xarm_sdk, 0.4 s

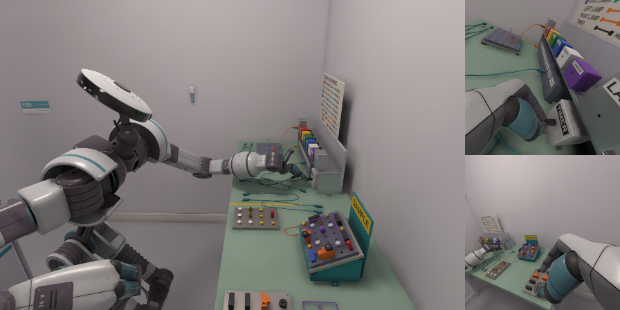R 396 -534 408, -6 70 -71, 97 21 13, 13, tips 22 34 153, 23 81 155, 8 54 93. L 830 538 51, 80 -3 -60, 14 -96 24, 0, tips 19 -48 153, 24 -71 156, 9 -55 85. Base. Camera 653 -847 786, -15 91 -40, 99 15 -4
right.set_servo_cartesian([395.8, -533.8, 407.7, 169.5, -43.8, 109.5])
right.set_gripper_position(93)
right.move_thumb(21.6, 34.5, 153.3)
right.move_index(23.3, 81.4, 154.7)
right.move_middle(8.5, 54.3, 92.9)
left.set_servo_cartesian([830.2, 537.5, 50.6, 158.2, -49.9, 25.3])
left.set_gripper_position(0)
left.move_thumb(19.3, -48.2, 152.7)
left.move_index(24.1, -70.8, 155.6)
left.move_middle(8.9, -54.7, 84.5)
base.move(0.0, 0.0, 0.0)

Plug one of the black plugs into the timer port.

right.set_servo_cartesian([397.2, -534.0, 406.9, 169.6, -43.9, 109.5])
right.set_gripper_position(94)
right.move_thumb(21.7, 34.4, 153.3)
right.move_index(23.2, 81.5, 154.7)
right.move_middle(8.4, 54.4, 92.8)
left.set_servo_cartesian([836.4, 537.2, 47.8, 158.0, -50.1, 25.0])
left.set_gripper_position(2)
left.move_thumb(22.2, -53.5, 151.3)
left.move_index(25.3, -62.7, 153.2)
left.move_middle(8.9, -54.7, 85.0)
